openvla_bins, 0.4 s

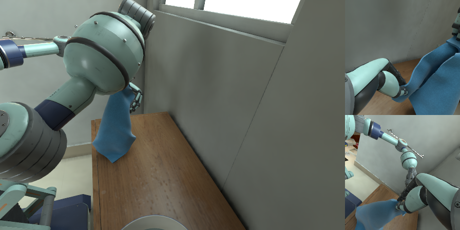R -165 -113 558, -14 80 58, -44 -57 69, 0, tips 19 38 126, 21 55 127, 3 50 127, -12 42 119. L -179 -26 724, -13 93 -33, -99 -14 -2, 0, tips 15 -39 125, 21 -52 126, 4 -49 127, -12 -47 122. Camera 548, 11 -84 -53

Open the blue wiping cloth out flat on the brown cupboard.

126 134 129 148 125 138 0 128 128 128 128 128 128 128 128 128 128 128 128 113 91 129 178 112 122 0 128 128 128 128 128 128 128 128 128 128 128 128
